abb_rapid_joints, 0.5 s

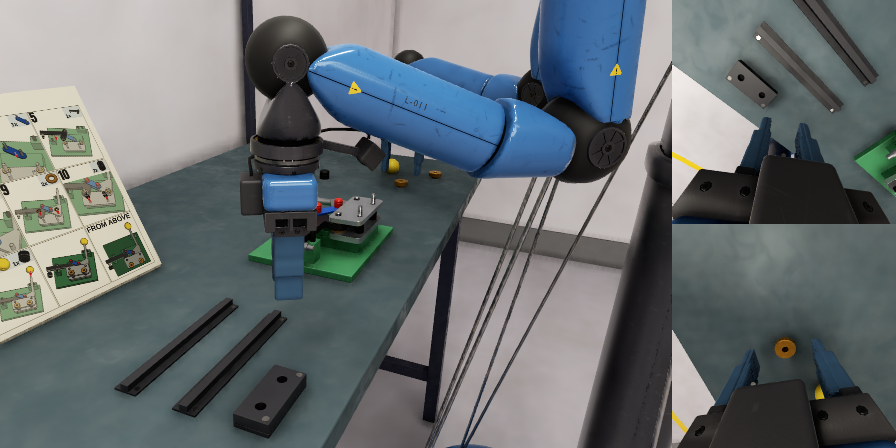R joints 23 -3 102 0 -99 -116, 390 -349 49, 0 0 -100, 100 5 0, 67. L joints 35 -15 125 0 -110 -1, 287 361 115, 0 0 -100, 57 -82 0, 32. Torso joints 819. Base. Camera 36 795 379, 38 -85 -37, -91 -42 3
T_ROB_R: MoveAbsJ [23.2,-2.8,102.0,0.0,-99.4,-116.0], vmax, fine, tool0;
T_ROB_R: g_MoveTo 66.6;
T_ROB_L: MoveAbsJ [35.2,-15.1,125.4,0.1,-109.9,-0.6], vmax, fine, tool0;
T_ROB_L: g_MoveTo 32.2;
Set_torso [819.0];
Set_base [0.0,0.0,0.0];

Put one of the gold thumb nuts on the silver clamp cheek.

T_ROB_R: MoveAbsJ [24.4,-2.7,100.8,0.1,-97.9,-117.1], vmax, fine, tool0;
Set_base [-0.1,0.0,0.0];
